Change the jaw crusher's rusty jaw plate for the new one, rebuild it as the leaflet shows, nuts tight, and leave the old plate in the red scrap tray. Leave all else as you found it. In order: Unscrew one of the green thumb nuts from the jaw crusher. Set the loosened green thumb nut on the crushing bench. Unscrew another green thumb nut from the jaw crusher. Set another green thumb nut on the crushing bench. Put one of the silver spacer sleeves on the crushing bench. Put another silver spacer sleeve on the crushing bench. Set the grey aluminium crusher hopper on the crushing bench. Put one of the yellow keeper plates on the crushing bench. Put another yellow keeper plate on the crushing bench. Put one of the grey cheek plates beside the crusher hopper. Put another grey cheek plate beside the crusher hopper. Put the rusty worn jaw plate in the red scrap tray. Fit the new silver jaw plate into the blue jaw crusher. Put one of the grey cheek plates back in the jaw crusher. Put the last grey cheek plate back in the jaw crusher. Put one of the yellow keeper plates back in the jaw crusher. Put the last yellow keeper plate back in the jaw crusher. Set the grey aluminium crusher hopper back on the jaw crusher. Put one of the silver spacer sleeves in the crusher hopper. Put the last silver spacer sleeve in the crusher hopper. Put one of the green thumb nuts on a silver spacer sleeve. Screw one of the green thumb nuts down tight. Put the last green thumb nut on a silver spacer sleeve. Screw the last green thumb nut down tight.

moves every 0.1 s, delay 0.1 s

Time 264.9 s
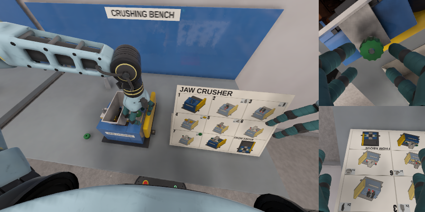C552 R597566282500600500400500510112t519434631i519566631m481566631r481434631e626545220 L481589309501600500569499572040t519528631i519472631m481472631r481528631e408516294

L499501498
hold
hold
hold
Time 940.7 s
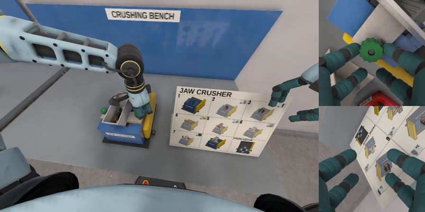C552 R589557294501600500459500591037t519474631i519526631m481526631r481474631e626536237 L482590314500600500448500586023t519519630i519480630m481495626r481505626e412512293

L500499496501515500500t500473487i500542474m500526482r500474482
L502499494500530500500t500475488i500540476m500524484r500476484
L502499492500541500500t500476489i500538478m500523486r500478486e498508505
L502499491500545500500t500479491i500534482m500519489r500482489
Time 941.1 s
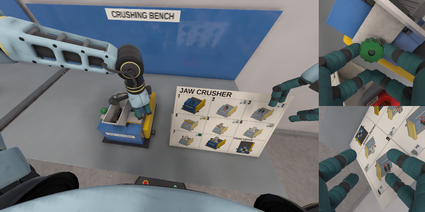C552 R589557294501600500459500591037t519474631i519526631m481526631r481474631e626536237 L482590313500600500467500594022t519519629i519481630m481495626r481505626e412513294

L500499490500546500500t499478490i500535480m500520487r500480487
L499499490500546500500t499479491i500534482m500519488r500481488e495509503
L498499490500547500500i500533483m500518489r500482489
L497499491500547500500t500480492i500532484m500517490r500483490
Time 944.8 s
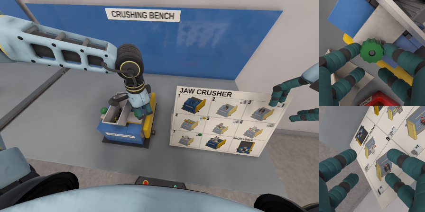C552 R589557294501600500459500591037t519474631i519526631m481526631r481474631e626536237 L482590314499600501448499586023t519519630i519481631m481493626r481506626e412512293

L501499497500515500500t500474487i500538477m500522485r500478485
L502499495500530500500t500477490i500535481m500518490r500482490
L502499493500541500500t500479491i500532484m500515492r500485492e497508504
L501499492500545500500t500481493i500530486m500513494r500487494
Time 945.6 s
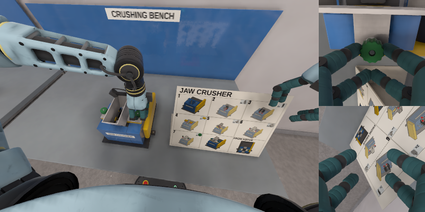C552 R589557294501600500459500591037t519474631i519526631m481526631r481474631e626536237 L482590311500600501526499596022t519519630i519481631m481494626r481505626e410516295

L496500492500547500500t500486496i500521492m500505498r500495498e493510501
L495500492500544500500t500487496i500520492r500495498
L495500494500531500500m500504498r500496498
L497500496500517500500t499487496i500519493r500497498
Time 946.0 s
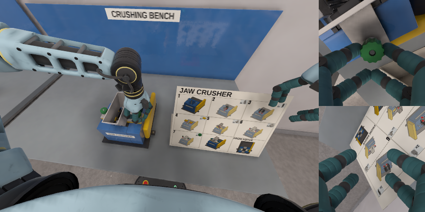C552 R589557294501600500459500591037t519474631i519526631m481526631r481474631e626536237 L481590309500600501569499572023t519519631i519481631m481493627r481506627e407519294

Lt499488496i500517494m500502499r500498499
hold
Lt500489497i500516495m500501500r500499500
hold
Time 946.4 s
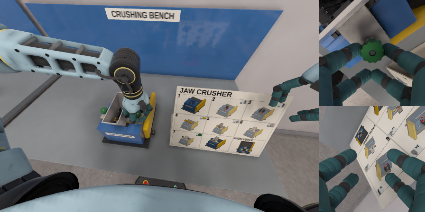C552 R589557294501600500459500591037t519474631i519526631m481526631r481474631e626536237 L481590309500600501573499568023t519520631i519481631m481493627r481506627e407519294

L500500499500491500500t500494499i500508498m500501500
L502500501500477500500t499500500i500500499m500501500r500499500e504497502
L503500503500463500500t500502500i500498500m500498500r500502500
L503500504500456500500t500504500i500496500m500496500r500504500
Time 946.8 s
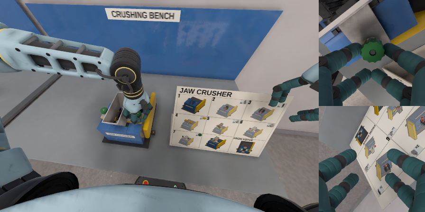C552 R589557294501600500459500591037t519474631i519526631m481526631r481474631e626536237 L482590309500600501558499581026t518521631i519480631m481492627r481507627e408518295

L502500506500453500500t500508500i500491500m500487502r500514502e506494500
L501500507500453500500t500509499i500492500m500485503r500516503
L500500507500453499500t500504500i500495500m500486503r500515503
L499499506500453500500m500490502r500510502
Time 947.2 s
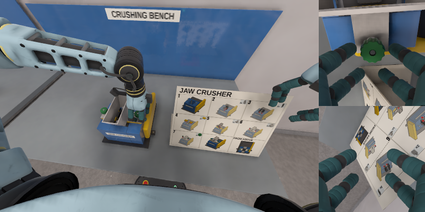C552 R589557294501600500459500591037t519474631i519526631m481526631r481474631e626536237 L482590312500600500508500600042t518530631i519472631m481479630r481521630e410515294

L499499506500453500500t500498500r500506501e504493498
L498499506500453500500r500504501
L497500505500461500500m500498500
L497500503500476500500
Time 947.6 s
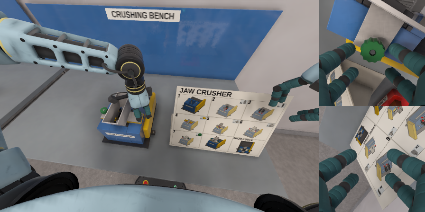C552 R589557294501600500459500591037t519474631i519526631m481526631r481474631e626536237 L482590314499600500456500590040t518528631i519472631m481473631r481527631e412513293

hold
hold
hold
hold
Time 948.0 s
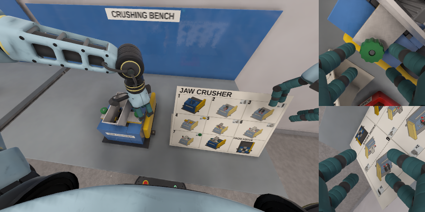C552 R589557294501600500459500591037t519474631i519526631m481526631r481474631e626536237 L482590314500600500448500586040t518528631i519472631m481472631r481528631e412512293

Lt500489500i500510500m500510500r500495500
hold
Lt500495500i500505500m500504500r500495500
Lt500501500m500504500r500495500
Lr500495500
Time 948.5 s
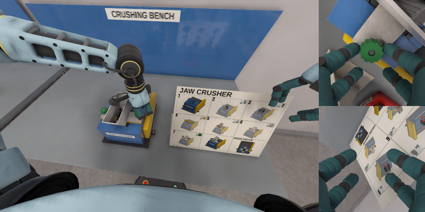C552 R589557294501600500459500591037t519474631i519526631m481526631r481474631e626536237 L482590314499600500448500586028t518522631i519478631m481480631r481522631e412512293

Lt500492498i500511497m500509497r500491497
Lt500481493i500526489m500523490r500477490
Li500526489
L500499498501508500500t500484494i500523491m500513494r500487494
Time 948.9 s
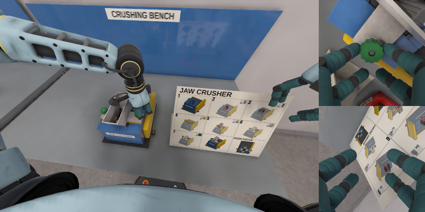C552 R589557294501600500459500591037t519474631i519526631m481526631r481474631e626536237 L482590314499600500448500586024t518519631i519480631m481495626r481507626e412512293

L502499496501522500500i500524490m500507497r500493497e499505503
L503499493500536500500t500489497i500518494m500501500r500499500
L503499492500543500500
L502499491500546500500t500487496i500519493m500503499r500497499e496509504
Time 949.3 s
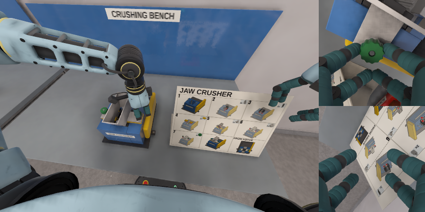C552 R589557294501600500459500591037t519474631i519526631m481526631r481474631e626536237 L483590313500600500479499598024t519520631i519480631m481494626r481508627e412514294

L500499491500547500500t500486495i500520493m500505498r500495498
L499499492500547500500t500485495
L498499491500547500500i500520492
L497499491500547500500i500521492m500505498r500494498e493510502
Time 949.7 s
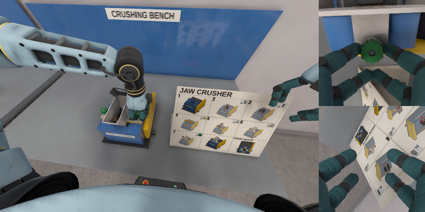C552 R589557294501600500459500591037t519474631i519526631m481526631r481474631e626536237 L482590310500600501532499595024t519520631i519480631m481495626r481507627e410516294

L496499491500548500500t499486495i500519492m500504498r500496498
L496499493500540500500t499487496i500517494m500502499r500498499
L497499494500525500500t499488496i500516494m500501499r500499499
Lm500501500
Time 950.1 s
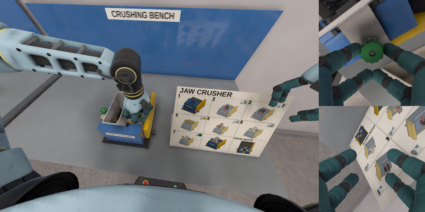C552 R589557294501600500459501591037t519474631i519526631m481526631r481474631e626536237 L481590309500600501571499571024t519520631i519480631m481494627r481508627e408519294

Lt500489497i501515495m500501500r500499500
hold
Lt500488496i501516494m500502499r500498499
L500499498500498500500t500491497i500512496m500501499r500499499
L501499500500485500500t500497499i500504499m500501500
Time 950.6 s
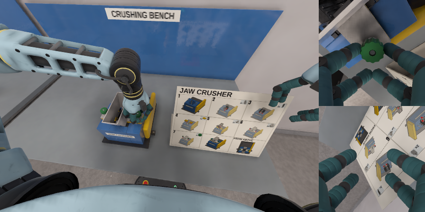C552 R589557294501600500459500591037t519474631i519526631m481526631r481474631e626536237 L481590308500600501573499569025t519521631i519480631m481494627r481508627e407519294

L503500502500470500500t500501500i500499500m500499500r500501500e505497502
L504499504500459500500t500503500i500497500m500496501r500503501
L503499505500454500500t500505500i500495500m500494501r500505501
L502499507500453500500t500509500i500491500m500484503r500514503e506493500
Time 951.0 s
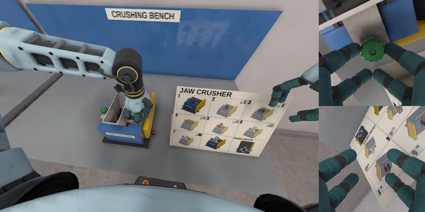C552 R589557294501600500459500591037t519474631i519526631m481526631r481474631e626536237 L482590310500600501541500591031t519524631i519477631m481491628r481510627e409517295

L500499507500453500500t500505500i500494500m500484503r500515503
L499499507500453500500t500502500i500497500m500486503r500513503
L499499507500453500500m500491502r500508502e504493498
L498499506500453500500t500499500m500495501r500505501
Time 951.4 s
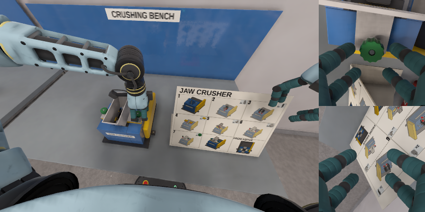C552 R589557294501600500459500591037t519474631i519526631m481526631r481474631e626536237 L483590313500600500487500599041t519529631i519472631m481475631r481525631e411514294

L497500505500456500500m500497500
L497500503501469500500
L498500501501483500500
Lr500501500
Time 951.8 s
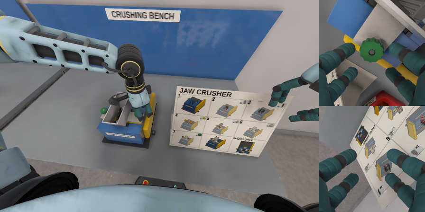C552 R589557294501600500459500591037t519474631i519526631m481526631r481474631e626536237 L482590314499600500449499586041t519528631i519472631m481472631r481527631e412512293

hold
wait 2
Lt500489500i500511500m500510500r500490500
Lt500490498i500514497m500513497r500486497
Lt500496500i500504500m500504500r500496500
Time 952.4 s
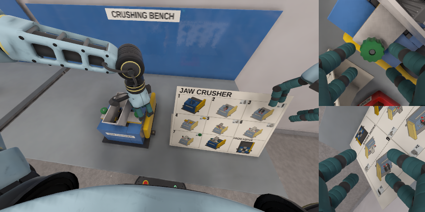C552 R589557294501600500459500591037t519474631i519526631m481526631r481474631e626536237 L482590314499600501448499585031t519523632i519476631m481476631r481524631e412512293

Lt500498500i500503500m500503500r500497500
Lt500485495i500520492m500518493r500482493
Lt500473487i500538479m500535480r500464480
Lt500468482i500544469m500539472r500460472
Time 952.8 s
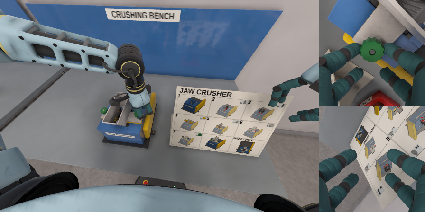C552 R589557294501600500459500591037t519474631i519526631m481526631r481474631e626536237 L482590314499600501448499586023t519519631i519481631m481489628r481511628e412512293

Lt500474486i500538476m500522485r500478485
L500499497500508500500t500478490i500534481m500517491r500483490
L501500495500522500500t500481492i500531484m500513493r500486492e498507504
L502500493500536500500t499482493i500529486m500512494r500488494
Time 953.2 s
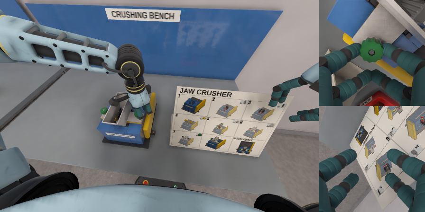C552 R589557294501600500459500591037t519474631i519526631m481526631r481474631e626536237 L482590314500600501452499588021t519518630i519481631m481495625r481505625e412512293

L501499491500543500500t499483493i500527487m500510494r500490494
L500500491500546500500t500484494i500525488m500509496r500491495e496509504
L500500491500547500500i500524489m500508496r500492496
L499500491500547500500t500484494
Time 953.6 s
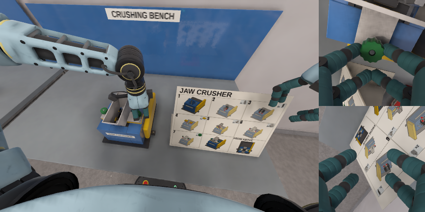C552 R589557294501600500459500591037t519474631i519526631m481526631r481474631e626536237 L483590312500600501499499600022t519519630i519481630m481494626r481506626e411515294

L498499490500547500500m500508496e494510502
L497499491500547500500
L496500491500547500500
L496500493500539500500
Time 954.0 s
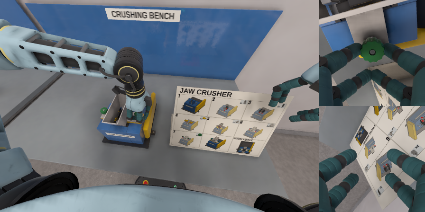C552 R589557294501600500459501591037t519474631i519526631m481526631r481474631e626536237 L482590309500600501551500586022t519519630i519481630m481494626r481506626e409518295

L497499495500524500500
hold
hold
hold
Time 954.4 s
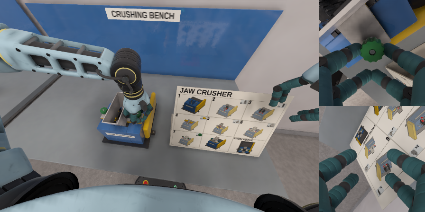C552 R589557294501600500459500591037t519474631i519526631m481526631r481474631e626536237 L481590308500600501573500569022t519519630i519481630m481494626r481506626e408518294

hold
L502500500500485500500t500488496i500518493m500505497r500494497e502500502
L503500502500470500500t500496499i500506498m500502499r500498499
L504500504500458500500t500501500i500499500m500499500r500501500
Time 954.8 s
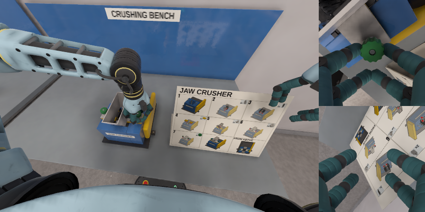C552 R589557294501600500459500591037t519474631i519526631m481526631r481474631e626536237 L482590309500600500568500574022t519519630i519481630m481494626r481506626e408518295

L503500505500454500500t500503500i500497500m500497500r500503500e507494501
L502500506500452500500t500505500i500495500m500495500r500505500
L501500507500452499500t500509500i500491500m500486503r500515503
L500499507500452500500t500509500m500484504r500516504e505493498
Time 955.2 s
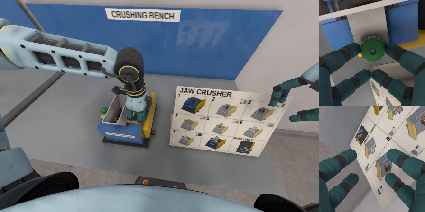C552 R589557294501600500459500591037t519474631i519526631m481526631r481474631e626536237 L483590311500600500522500598031t519524631i519477631m481490626r481510626e410516295

L499499507501453500500t500503500i500496500m500486504r500515504
L498499506501453500500m500491502
L497500506500456500500t500498500m500494501r500506501e503493498
L497500504500468500500
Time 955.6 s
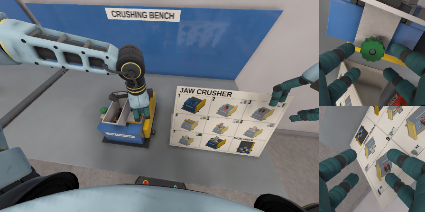C552 R589557294501600500459500591037t519474631i519526631m481526631r481474631e626536237 L483590313500600501468499595042t519529631i519472631m481475630r481525631e412513294

Lm500498501
hold
hold
hold
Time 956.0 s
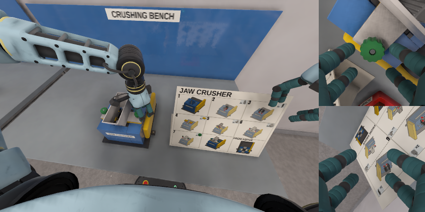C552 R589557294501600500459500591037t519474631i519526631m481526631r481474631e626536237 L482590314500600500448500586041t519529631i519472631m481472631r481528631e412513294

hold
Lt500489500i500511500m500510500r500490500
Lt500492499i500512498m500513497r500488498
Lt500497500i500503500m500504500r500497500
Li500501500m500504500r500496500
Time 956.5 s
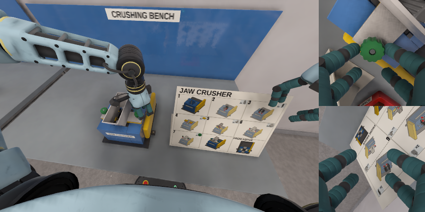C552 R589557294501600500459500591037t519474631i519526631m481526631r481474631e626536237 L482590314500600500448500586028t519523630i519479630m481481630r481519630e412513294

Lt500487496i500519494m500517494r500483494
Lt500474488i500537480m500536480r500464480
Lt500467482i500546468m500542468r500458469
Lt500469483i500544469m500529477r500471478
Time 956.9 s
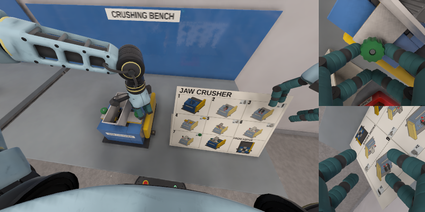C552 R589557294501600500459500591037t519474631i519526631m481526631r481474631e626536237 L482590314500600500448500586023t519520629i519481630m481495625r481505625e412513294

L500499498500508500500t500469485i500544470m500528480r500473480
L501499495500522500500t500471486i500543472m500526481r500474481
L501499493500535500500i500542473m500526482r500474482e497507503
L501499492500543500500t500472487i500541474m500525482r500475483
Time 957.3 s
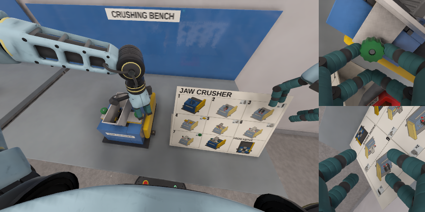C552 R589557294501600500459500591037t519474631i519526631m481526631r481474631e626536237 L483590313500600500466500594022t519519629i519481630m481495625r481505625e412513294

L500499491501546500500t499473488i500539476m500524484r500477485
L499499491501547500500t499474489i500538477m500523485r500478485e494509503
L497499491500547500500t499475489i500537478m500521486r500479486
L496499492500547500500t500476490i500535480m500520487r500480488
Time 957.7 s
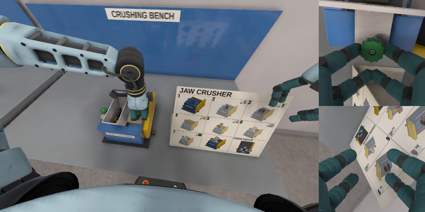C552 R589557294501600500459500591037t519474631i519526631m481526631r481474631e626536237 L483590311500600501519499598022t518519630i519481630m481495626r481505626e410516295

L495499492500547500500t500478491i500534482m500518489r500482489e493509501
L495499492500547500500t500479491i500532483m500517489r500483490
L495499494500538500500t500479492i500531484m500516491r500484491
L496499496500524500500t500480492m500515491r500485491
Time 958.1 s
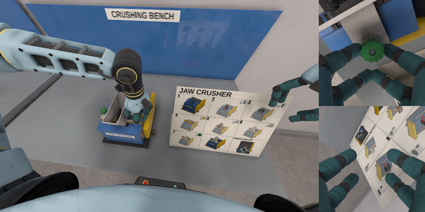C552 R589557294501600500459500591037t519474631i519526631m481526631r481474631e626536237 L481590309500600501566499575023t518520630i519481630m481495626r481506626e408519295

hold
Li500530486r500485492
Lt500481493i500529486m500514492r500486492
hold
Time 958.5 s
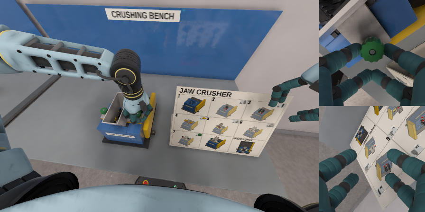C552 R589557294501600500459500591037t519474631i519526631m481526631r481474631e626536237 L481590308500600500573500568023t519520630i519481630m481495626r481506626e407519295

L499499499500497500500t500485495i500523490m500511494r500489494
L500499501500485500500t500495498i500508497m500504498r500496498e502500501
L502499503500470500500t500501500i500499500m500499500r500501500
L502499505500460500500t500503500i500497500m500497500r500503500
L501499506500455500500t500504500i500495500m500495500r500505500e506493500
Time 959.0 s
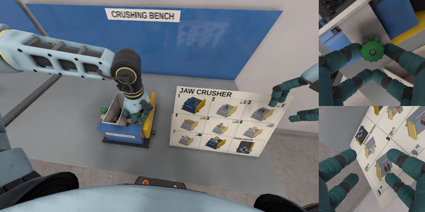C552 R589557294501600500459500591037t519474631i519526631m481526631r481474631e626536237 L482590309500600500558500582027t519522630i519479631m481493627r481507626e409518295

L501499507501454500500t500508500i500492500m500485503r500515503
L501500507500453500500t500506501m500483504r500516504e506494500
L500500507500453500500t500502501i500496501m500485504r500514504
L499500506500453500500i500499500m500490502r500509502
